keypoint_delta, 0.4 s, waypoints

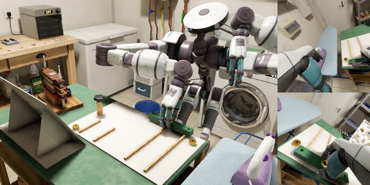R 165 637 996, 0 100 0, -64 0 -76, 32, tips 21 32 153, 33 84 155, 9 85 154. L 412 398 996, 0 100 0, 18 0 98, 119, tips 21 14 152, 30 -130 154, 6 -130 154. Camera 684, 1 44 90, 100 -3 0

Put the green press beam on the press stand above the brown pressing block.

R500501500487500485511500514t502525493i499487497m499488496
